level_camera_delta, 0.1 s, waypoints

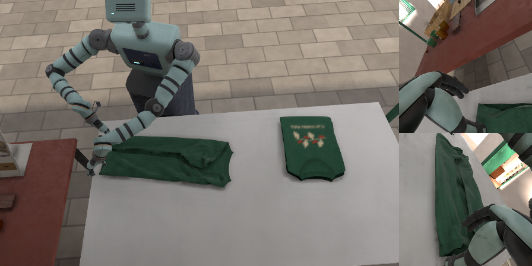R -530 1230 702, 5 100 -4, 72 -7 -69, 56, tips 12 5 105, 18 74 105, 3 74 105. L -544 1230 509, 6 100 4, 82 -7 57, 56, tips 13 -5 104, 18 -73 105, 3 -74 105. Base. Camera 1284, -3 87 50, 100 4 0

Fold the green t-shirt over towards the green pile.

R500505500500499500501t500500500i500501500m500500500 L501505500500501500499t500500500i500500500m500500500 B500500500
